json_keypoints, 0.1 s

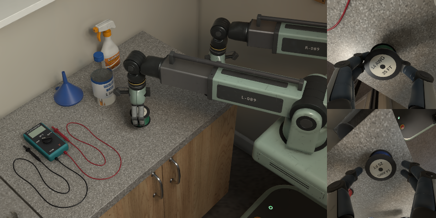R 499 51 51, 3 6 -100, -87 50 0, 88, tips 0 -53 146, 12 52 147, -12 52 147. L 569 371 62, 0 0 -100, 64 -77 0, 53, tips 0 40 145, 12 -30 147, -12 -31 147. Camera -351 1160 1291, 51 -50 -70, -72 -69 -3
{"right": {"points": [494.6, 43.9, 171.0, 545.3, 23.8, 51.3, 451.8, 77.9, 51.3], "thumb": [0.0, -52.8, 145.8], "index": [11.5, 52.3, 146.5], "middle": [-11.5, 52.3, 146.5]}, "left": {"points": [569.8, 371.6, 182.2, 593.1, 343.3, 62.1, 545.8, 399.5, 62.2], "thumb": [0.0, 39.8, 145.2], "index": [11.5, -30.5, 146.9], "middle": [-11.5, -31.0, 146.9]}}

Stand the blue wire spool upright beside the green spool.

{"right": {"points": [494.1, 42.9, 148.2, 539.2, 26.3, 28.5, 457.3, 73.6, 28.5], "thumb": [0.0, -50.5, 146.0], "index": [11.5, 40.3, 146.5], "middle": [-11.5, 40.3, 146.5]}, "left": {"points": [566.8, 300.6, 180.2, 585.3, 277.9, 60.2, 547.6, 322.7, 60.2], "thumb": [0.0, 28.0, 143.5], "index": [11.5, -18.8, 144.6], "middle": [-11.5, -20.3, 144.7]}}
